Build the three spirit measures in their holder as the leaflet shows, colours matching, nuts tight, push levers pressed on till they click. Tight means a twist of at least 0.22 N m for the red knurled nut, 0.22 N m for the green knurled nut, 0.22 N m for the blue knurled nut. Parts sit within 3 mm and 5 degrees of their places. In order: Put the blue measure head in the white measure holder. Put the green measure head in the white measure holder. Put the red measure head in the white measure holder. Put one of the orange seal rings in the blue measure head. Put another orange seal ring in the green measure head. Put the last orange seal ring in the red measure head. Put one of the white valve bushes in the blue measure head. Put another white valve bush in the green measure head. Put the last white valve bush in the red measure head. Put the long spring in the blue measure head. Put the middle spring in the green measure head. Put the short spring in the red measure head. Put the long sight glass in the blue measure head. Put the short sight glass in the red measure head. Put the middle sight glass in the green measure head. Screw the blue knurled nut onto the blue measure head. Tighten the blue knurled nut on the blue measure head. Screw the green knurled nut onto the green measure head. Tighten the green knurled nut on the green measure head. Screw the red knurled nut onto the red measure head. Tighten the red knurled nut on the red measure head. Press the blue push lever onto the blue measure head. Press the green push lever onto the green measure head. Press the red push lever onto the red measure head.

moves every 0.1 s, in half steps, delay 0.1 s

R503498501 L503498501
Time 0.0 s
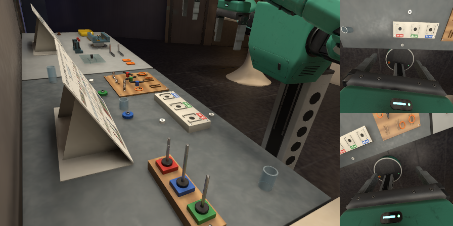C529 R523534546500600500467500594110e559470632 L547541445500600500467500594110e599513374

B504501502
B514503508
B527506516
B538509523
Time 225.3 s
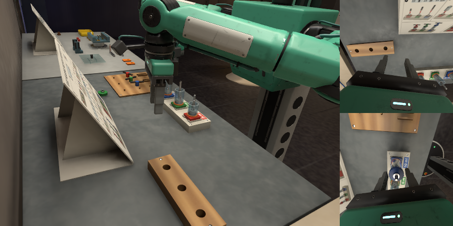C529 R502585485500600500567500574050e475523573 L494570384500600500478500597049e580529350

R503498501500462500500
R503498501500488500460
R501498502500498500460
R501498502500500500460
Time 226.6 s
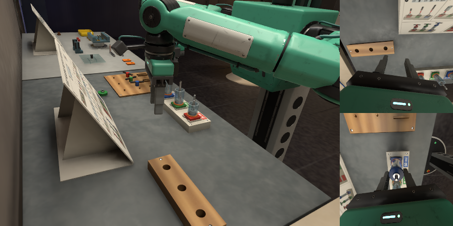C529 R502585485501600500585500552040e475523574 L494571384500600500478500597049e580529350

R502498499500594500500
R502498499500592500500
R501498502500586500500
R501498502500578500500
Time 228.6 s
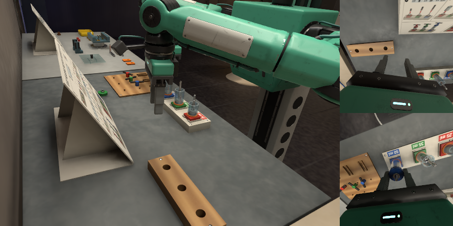C529 R503585485500600500535500406040e475519573 L494571384500600500478500597049e580529350

R501496502500510500500
R503496501501508502500
R503496501501508502500
R503496501500508500500
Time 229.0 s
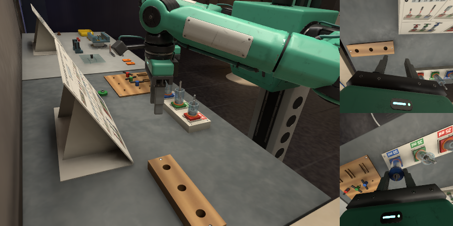C529 R502585485500600500529500404040e475519573 L494571384500600500478500597049e580529350

R501498502500510500500
R501498502500510500500
R501498502500510500500
R501498502500508500500
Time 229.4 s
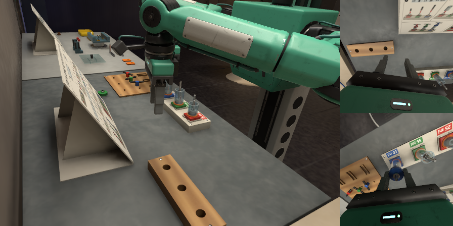C529 R503585485500600500524500403040e475519573 L494571384500600500478500597049e580529350

R503498501500496500500
hold
hold
hold
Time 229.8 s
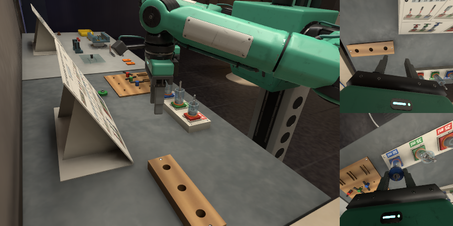C529 R503585485500600500524500403040e475519573 L494571384500600500478500597049e580529350

hold
R501498502500500500514
R501498502500500500512
hold
hold
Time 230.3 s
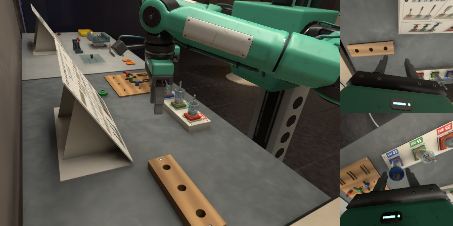C529 R502585485500600500524500403052e475519573 L494571384500600500478500597049e580529350

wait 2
R502480499
R500458500
R500428500
R498410501
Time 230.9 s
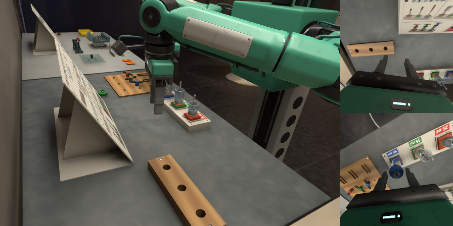C529 R502581485500600500524500403052e476517574 L494571384500600500478500597049e580529350

R481420504500492500500
R460448507500480500509e510484517
R441490510500452500500
R432520510500428500500
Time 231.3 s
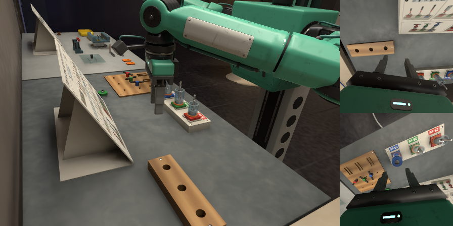C529 R498565486500600500531499405061e478511577 L494571384500600500478500597049e580529350

R434534511500416500500
R441534510501412502500
R447532508499410503500e498526508
R450530506499412503500e499518505
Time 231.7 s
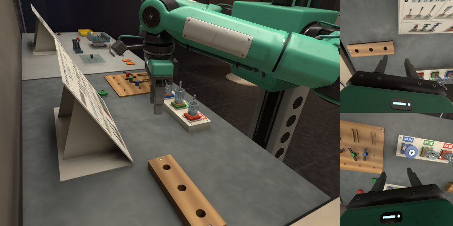C529 R484571488501600500578499438061e478519580 L494571384500600500478500597049e580529350

R454530504500412500500
R453530507500410500500
R454528509500412500500
R454526509499414503500
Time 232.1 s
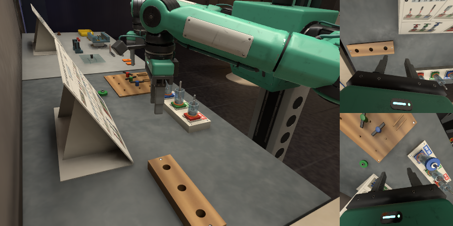C529 R473578489501600500600499498061e477523581 L494571384500600500478500597049e580529350

R456526508498412501500e498514497
R456526508500410500500
R456526508500412500500
R453528507498412501500
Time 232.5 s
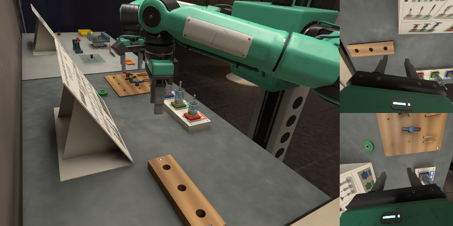C529 R463584490501600500581499559061e477527582 L494571384500600500478500597049e580529350

R450530509499412503500
R446530511501412502500e496514493
R441534510500412500500e495510487
R435540508500414500500
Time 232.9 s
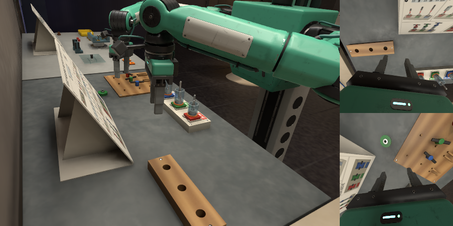C529 R452591492500600500529500596061e477531582 L494570384500600500478500597049e580529350

R429544510501432502500
R424542510499456503500
R440534508498478501500
R462522506
